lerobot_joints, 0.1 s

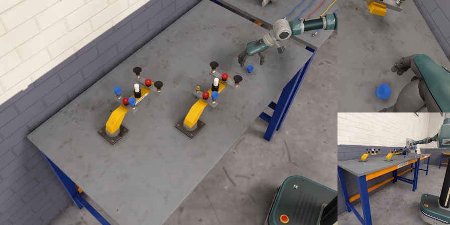R joints 86 65 -97 95 87 -43 0, 589 -261 921, 0 0 -100, 86 50 0, 81, tips 15 -2 124, 23 93 126, 6 95 125, -10 40 66, -22 39 60. Torso joints 688. Base. Camera 373 950 2155, 29 -50 -82, -88 -48 -2
{"j1.pos": 86.4, "j2.pos": 64.9, "j3.pos": -97.1, "j4.pos": 94.8, "j5.pos": 87.5, "j6.pos": -42.6, "j7.pos": 0.0, "grip.pos": 85, "thumb_x.pos": 15.0, "thumb_y.pos": -2.4, "thumb_z.pos": 124.4, "index_x.pos": 23.4, "index_y.pos": 93.3, "index_z.pos": 125.6, "middle_x.pos": 6.1, "middle_y.pos": 94.6, "middle_z.pos": 125.2, "ring_x.pos": -10.1, "ring_y.pos": 40.1, "ring_z.pos": 65.8, "little_x.pos": -21.6, "little_y.pos": 39.4, "little_z.pos": 59.6, "t1.pos": 688.4, "forward.pos": 0.0, "left.pos": 0.0, "turn_left.pos": 0.0}

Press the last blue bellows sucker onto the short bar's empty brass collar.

{"j1.pos": 84.3, "j2.pos": 64.5, "j3.pos": -97.5, "j4.pos": 94.1, "j5.pos": 86.4, "j6.pos": -40.4, "j7.pos": 0.0, "grip.pos": 64, "thumb_x.pos": 15.0, "thumb_y.pos": 10.1, "thumb_z.pos": 124.3, "index_x.pos": 23.4, "index_y.pos": 83.5, "index_z.pos": 125.3, "middle_x.pos": 6.1, "middle_y.pos": 82.5, "middle_z.pos": 125.2, "ring_x.pos": -10.2, "ring_y.pos": 40.7, "ring_z.pos": 64.9, "little_x.pos": -21.4, "little_y.pos": 39.5, "little_z.pos": 59.5, "t1.pos": 688.4, "forward.pos": 0.0, "left.pos": 0.0, "turn_left.pos": 0.0}
